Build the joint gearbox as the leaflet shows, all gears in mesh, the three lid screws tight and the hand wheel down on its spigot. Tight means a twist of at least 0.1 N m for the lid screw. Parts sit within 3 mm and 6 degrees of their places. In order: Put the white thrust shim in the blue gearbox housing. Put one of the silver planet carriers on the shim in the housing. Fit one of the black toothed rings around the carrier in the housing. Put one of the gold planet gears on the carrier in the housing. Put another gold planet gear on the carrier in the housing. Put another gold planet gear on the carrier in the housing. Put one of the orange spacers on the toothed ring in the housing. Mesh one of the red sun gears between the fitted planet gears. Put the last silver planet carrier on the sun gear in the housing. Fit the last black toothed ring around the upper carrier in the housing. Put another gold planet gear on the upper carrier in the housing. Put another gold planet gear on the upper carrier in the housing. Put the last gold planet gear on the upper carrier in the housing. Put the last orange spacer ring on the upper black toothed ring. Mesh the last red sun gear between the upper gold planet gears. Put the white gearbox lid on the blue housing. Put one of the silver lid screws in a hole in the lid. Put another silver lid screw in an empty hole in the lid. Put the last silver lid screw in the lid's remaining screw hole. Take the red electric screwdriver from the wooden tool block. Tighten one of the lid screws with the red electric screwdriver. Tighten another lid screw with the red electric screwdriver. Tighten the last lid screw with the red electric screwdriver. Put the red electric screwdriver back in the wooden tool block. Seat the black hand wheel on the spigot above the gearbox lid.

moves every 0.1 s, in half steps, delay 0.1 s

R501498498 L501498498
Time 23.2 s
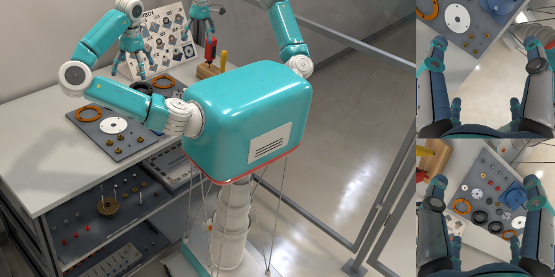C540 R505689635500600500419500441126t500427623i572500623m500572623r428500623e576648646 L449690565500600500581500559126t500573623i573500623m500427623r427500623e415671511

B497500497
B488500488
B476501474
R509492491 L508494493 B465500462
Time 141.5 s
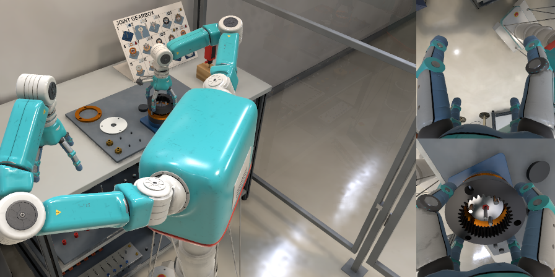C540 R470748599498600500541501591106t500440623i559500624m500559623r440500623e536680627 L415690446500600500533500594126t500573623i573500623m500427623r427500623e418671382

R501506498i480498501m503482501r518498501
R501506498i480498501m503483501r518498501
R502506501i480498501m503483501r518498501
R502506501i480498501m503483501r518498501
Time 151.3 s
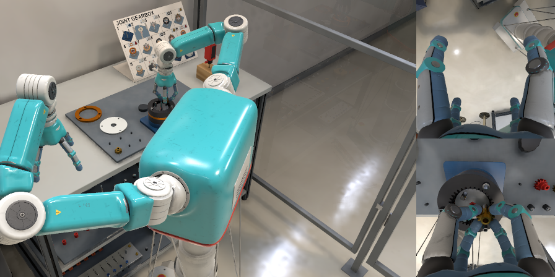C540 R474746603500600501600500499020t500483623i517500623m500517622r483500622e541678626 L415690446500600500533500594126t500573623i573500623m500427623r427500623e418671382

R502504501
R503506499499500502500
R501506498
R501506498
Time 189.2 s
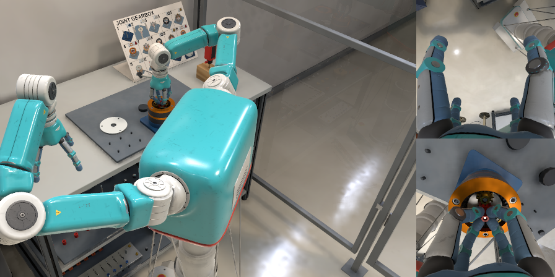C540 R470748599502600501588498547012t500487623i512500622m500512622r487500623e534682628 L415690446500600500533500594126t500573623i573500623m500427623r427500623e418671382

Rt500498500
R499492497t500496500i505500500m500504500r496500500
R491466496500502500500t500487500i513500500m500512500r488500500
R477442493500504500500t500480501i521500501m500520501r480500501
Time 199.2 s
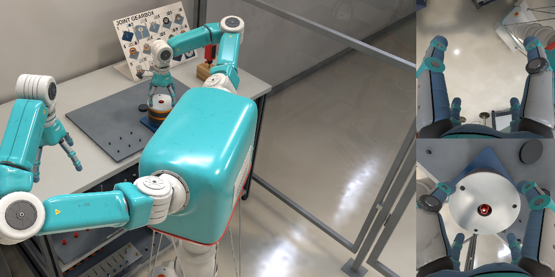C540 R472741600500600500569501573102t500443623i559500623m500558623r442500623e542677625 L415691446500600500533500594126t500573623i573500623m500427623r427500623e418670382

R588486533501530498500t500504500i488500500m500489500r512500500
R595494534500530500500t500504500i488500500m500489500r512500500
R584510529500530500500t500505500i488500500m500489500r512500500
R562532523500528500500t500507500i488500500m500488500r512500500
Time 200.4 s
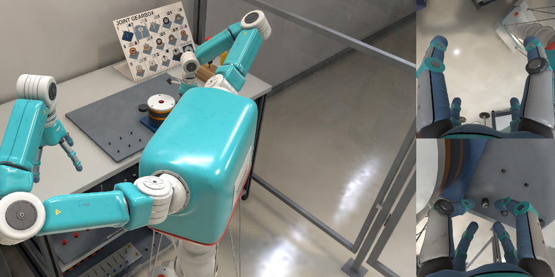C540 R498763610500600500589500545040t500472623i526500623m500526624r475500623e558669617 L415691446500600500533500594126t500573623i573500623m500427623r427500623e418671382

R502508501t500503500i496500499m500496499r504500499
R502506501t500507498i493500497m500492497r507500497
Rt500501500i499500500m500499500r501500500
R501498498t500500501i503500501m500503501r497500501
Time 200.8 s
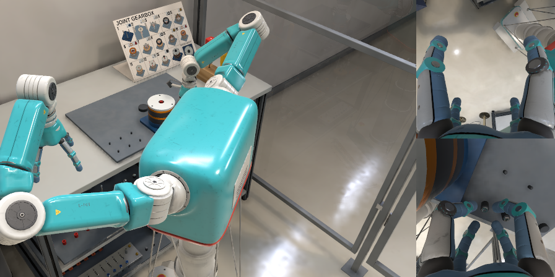C540 R498765610500600500589500545029t500477622i519500621m500519622r481500621e557670617 L415691446500600500533500594126t500573623i573500623m500427623r427500623e418671382

Rt500499501
hold
Rt500501500i500500501m500499500r500500501
R500506500t500505500i496500500m500495500r504500500
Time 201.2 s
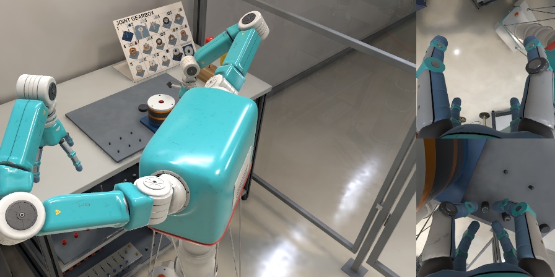C540 R498765610500600500589500545034t500476623i523500623m500523623r477500623e557670617 L415691446500600500533500594126t500573623i573500623m500427623r427500623e418671382

R500518500i495500500r505500500
R500520500t500505500i495500500m500496500r505500500
R500512500t500503499i495500499m500496499r505500499
R501506498t500505498i493500497m500493497r507500497
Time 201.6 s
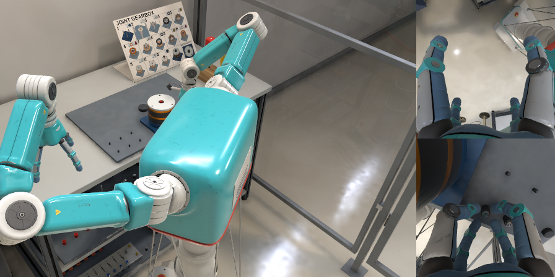C540 R498769610500600500589500545024t500481623i519500623m500518623r481500623e555672619 L415691446500600500533500594126t500573623i573500623m500427623r427500623e418671382

R501506498t500502499i497500499m500497499r503500499
R500504500t500503499i495500498m500495498r505500498
Rt500498501i503500501m500503501r497500501
Ri503500502m500503502r497500502
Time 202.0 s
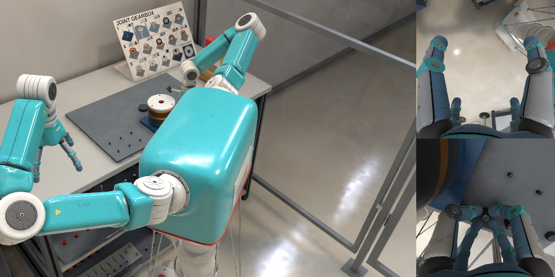C540 R498771610500600500589500545016t500485622i514500621m500514621r486500621e554673620 L415691446500600500533500594126t500573623i573500623m500427623r427500623e418671382

Rt500502502i499500502m500504502
Rt500503501r498500501
Rt500505500i495500500
Rt500506500i494500500
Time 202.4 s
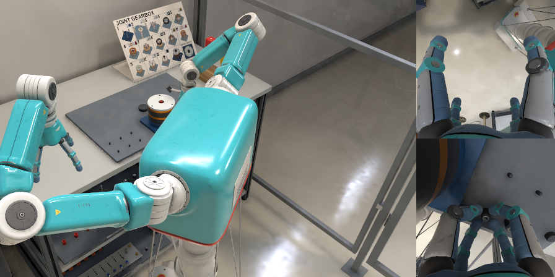C540 R498771610500600500589500545018t500486623i514500623m500517623r483500623e554673620 L415691446500600500533500594126t500573623i573500623m500427623r427500623e418671382

Rt500502499i497500499m500496499r504500499
Rt500504497i494500496m500493497r507500497
Rt500503498i495500497m500494498r506500498
R503494499t500504498i495500497m500495498r505500498
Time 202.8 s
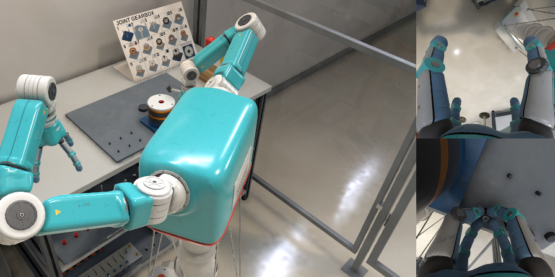C540 R498771610500600500589500545012t500488623i511500623m500514622r486500622e554673620 L415691446500600500533500594126t500573623i573500623m500427623r427500623e418671382

R503490499t500504499i495500498m500497499r504500499
R500490500
R500488500
R502486501
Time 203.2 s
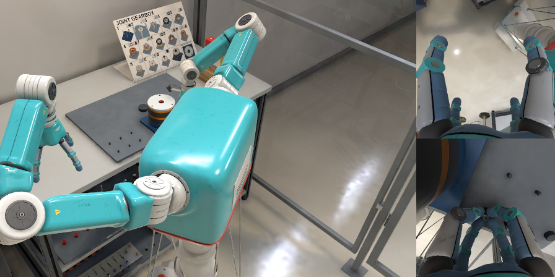C540 R497770610500600500589500545010t500489623i510500623m500513622r487500622e555672619 L415691446500600500533500594126t500573623i573500623m500427623r427500623e418671382

R503488499m500497499
Rr503500499
R500496500
Ri498500499
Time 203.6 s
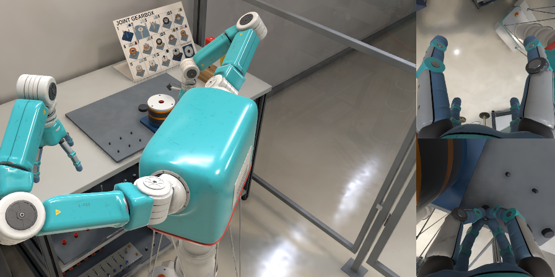C540 R498768610500600500589500545008t500491622i509500622m500512622r488500622e555672619 L415691446500600500533500594126t500573623i573500623m500427623r427500623e418671382

hold
hold
R501496498
R500486500
R500460500
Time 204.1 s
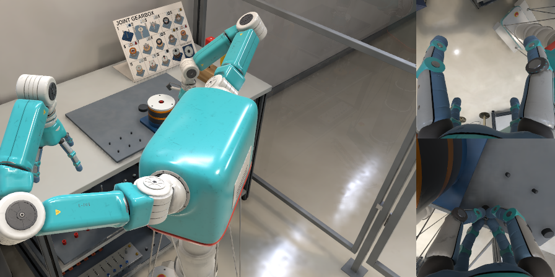C540 R497768610500600500589500545008t500491622i509500622m500512622r488500622e556671619 L415691446500600500533500594126t500573623i573500623m500427623r427500623e418671382

R502434501e532482475
R503418499
R504414500
R504414500
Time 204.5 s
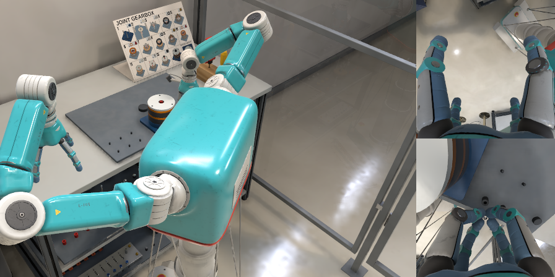C540 R498753610500600500589500545008t500491622i509500622m500512622r488500622e564666612 L415691446500600500533500594126t500573623i573500623m500427623r427500623e418671382

R496418500m500496498r504500498
R467432500i497500499m500495498r505500498
R438448500t500502499
R414470499i498500499m500497498r504500498
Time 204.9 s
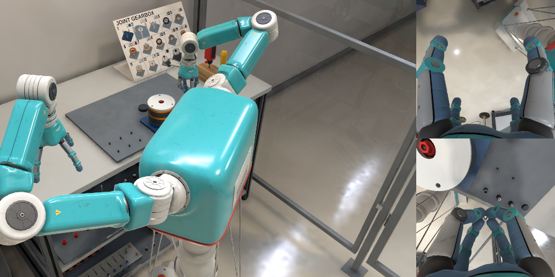C540 R493737610500600500589500545007t500491622i509500622m500511621r489500622e562667614 L415691446500600500533500594126t500573623i573500623m500427623r427500623e418671382

R402488500t500501499i498500499m500498499r502500499
R403500503
R419506504500500500500m500497499
R450518503
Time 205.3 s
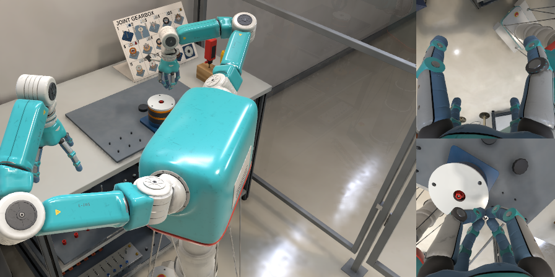C540 R472736610500600500589500545008t500490622i510500622m500511621r488500622e541678626 L415691446500600500533500594126t500573623i573500623m500427623r427500623e418671382

R478526500
R494520499
R500510500
R502506501
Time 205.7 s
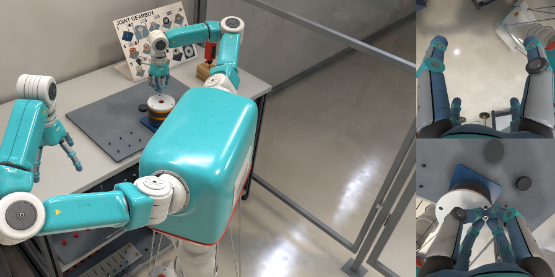C540 R467741610500600500589500545008t500490622i510500622m500511622r488500622e537681627 L415691446500600500533500594126t500573623i573500623m500427623r427500623e418671382

R501504498r503499498
R501500498r503499498
hold
Rr503499499
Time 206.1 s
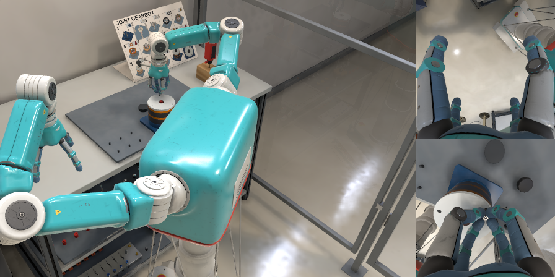C540 R467742610500600500589500545008t500490622i510500622m500511622r488500622e537681627 L415691446500600500533500594126t500573623i573500623m500427623r427500623e418671382

Rr503499499
Rr503499499
R502500501r503499499
R504504502r503499499
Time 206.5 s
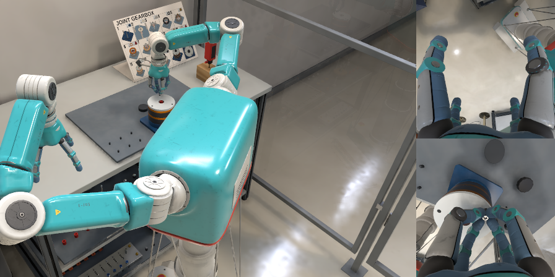C540 R467742610500600500589500545008t500490622i510500622m500511622r488500622e537681627 L415691446500600500533500594126t500573623i573500623m500427623r427500623e418671382

R504506502r503499499
R503506499r503499498
R503504499r503499498
R503504499r503499499
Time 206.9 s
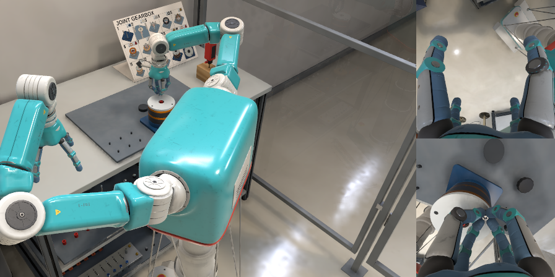C540 R468744611500600500589500545008t500490622i510500622m500511622r488500622e538681627 L415691446500600500533500594126t500573623i573500623m500427623r427500623e418671382

R503504499r503499499
R501502498r503499499
R500502500r503499499
Ri498499499r503499499
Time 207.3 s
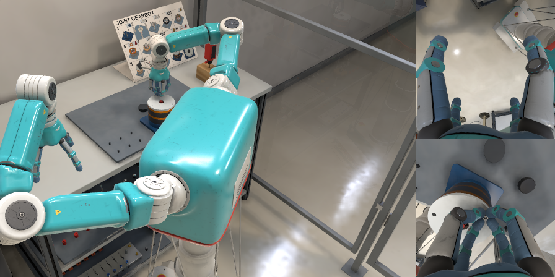C540 R468745611500600500589500545008t500490622i510500622m500511622r488500622e537682628 L415691446500600500533500594126t500573623i573500623m500427623r427500623e418671382

R502500501i498499499r503499498
Rr503499498
R502498501i497499499m501496498r504499498
Rt500502499i496499498r504499498
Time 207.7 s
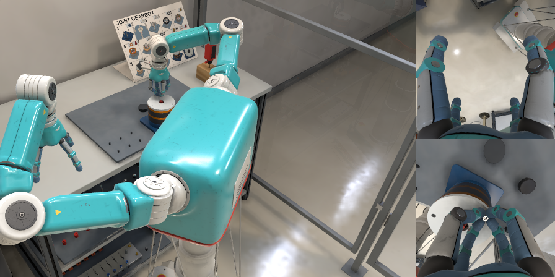C540 R468745611500600500589500545008t500490622i509500622m500511621r489500621e537682628 L415691446500600500533500594126t500573623i573500623m500427623r427500623e418671382

Ri496499498r504499498
Ri496499498m501496498r504499498
Ri497499499m501496498r504499498
Ri497499499m501496498r504498498
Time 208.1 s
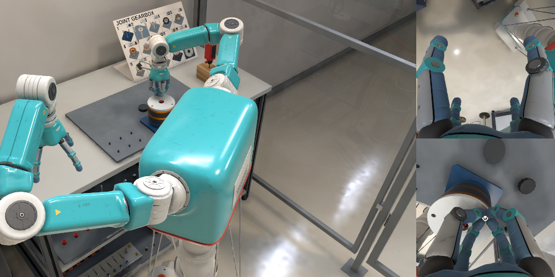C540 R468745611500600500589500545007t500490622i509500622m500511621r489500621e537682628 L415691446500600500533500594126t500573623i573500623m500427623r427500623e418671382

Ri497499498m501496498r504499498
R503498499t500501499i498500499m500498499r502499499
Rt500499500i500500499m500501500r499500500
Rt500498500i502500500m500502500r498500500
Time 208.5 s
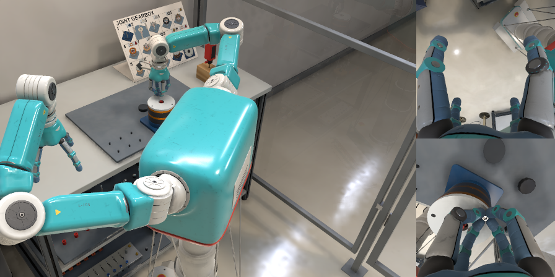C540 R468745611500600500589500545008t500490622i509500622m500511621r489500621e538682628 L415691446500600500533500594126t500573623i573500623m500427623r427500623e418671382

Rt500497500i503500500m500503500r497500500
Rt500497500i503500500m500503500r497500500
Rm500501500r498500500
Rt500498500r501500500
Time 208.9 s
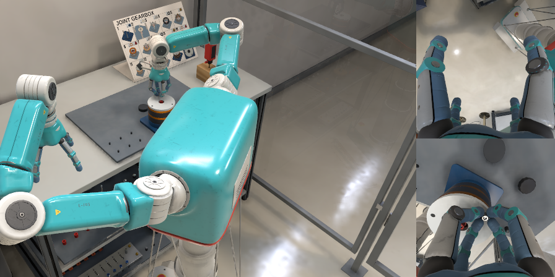C540 R468746611500600500589500545014t500487622i512500622m500514621r486500621e538682628 L415691446500600500533500594126t500573623i573500623m500427623r427500623e418671382

Ri501500500m500499500r501500500
R507480499t500490501i510500501m500508501r493500501
R518454500t500490501i510500501m500509501r491500501
R544452505i509500501m500509501r492500501
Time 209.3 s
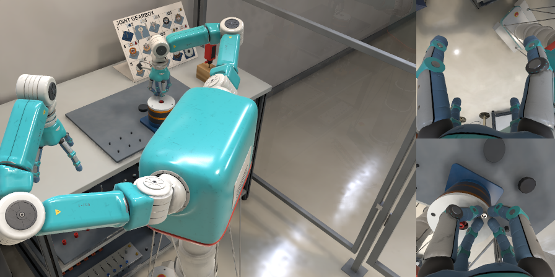C540 R469743611500600500589500545022t500481623i517500622m500517622r483500622e540680627 L415691446500600500533500594126t500573623i573500623m500427623r427500623e418671382

R576474512m500505501r495500501
R597490515
R603492516
R602496517
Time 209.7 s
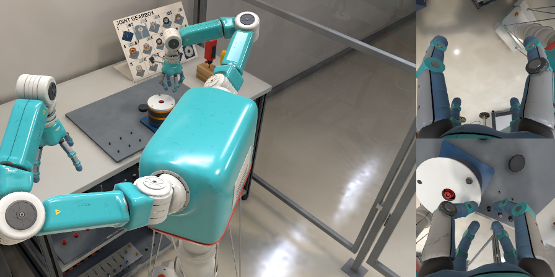C540 R486738613500600500589500545034t500476623i523500623m500523623r477500623e559667615 L415691446500600500533500594126t500573623i573500623m500427623r427500623e418671382

R600502518500502500500e576460423
R577520514
R547544509
R522558504
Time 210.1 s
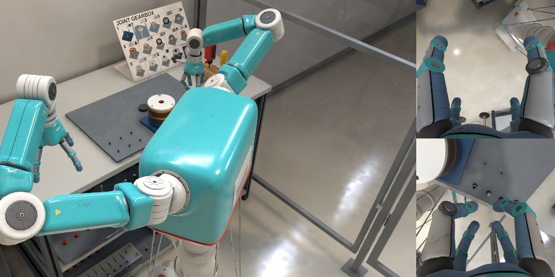C540 R505742617499600500590500544034t500476623i523500623m500523623r477500623e571661603 L415690446500600500533500594126t500573623i573500623m500427623r427500623e418670382

R508560502
R502560501
R501560503
R501550503
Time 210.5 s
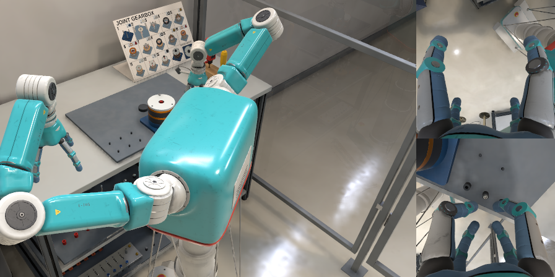C540 R506756617500600500590500544034t500476623i523500623m500523623r477500623e565663609 L415691446500600500533500594126t500573623i573500623m500427623r427500623e418670382

R500538500
R501524498
R501512498
R500506500
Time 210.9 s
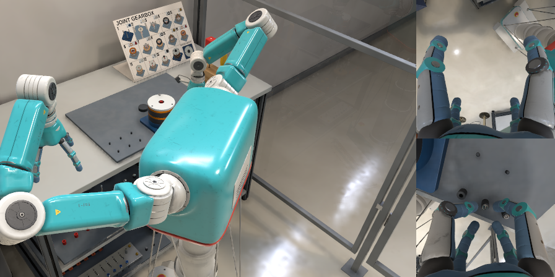C540 R506764617500600500590500544034t500476623i523500623m500523623r477500623e563665612 L415691446500600500533500594126t500573623i573500623m500427623r427500623e418670382

R500504500
R501502498
hold
hold
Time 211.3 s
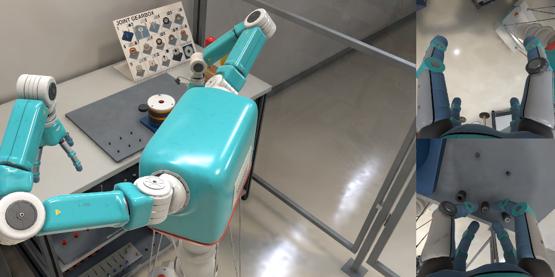C540 R506765617500600500590500544034t500476623i523500623m500523623r477500623e562665612 L415691446500600500533500594126t500573623i573500623m500427623r427500623e418670382

R500498500i499500500r501500500
R499508502t500505500i495500500m500496500r505500500
R499516502
R500514500t500505500i495500500m500496500r505500500
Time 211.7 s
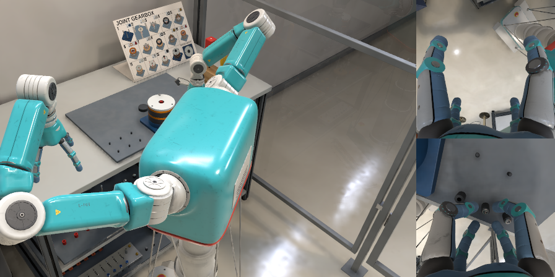C540 R506768618500600500590500544028t500479623i520500623m500521623r480500623e561666614 L415691446500600500533500594126t500573623i573500623m500427623r427500623e418670382

R500508500t500501500i498500500m500499500r502500500
R502506501t500504498i493500497m500494498r507500497
R502504501t500502500i499500500m500498500r501500500
Rt500502500i496500499m500497499r504500499
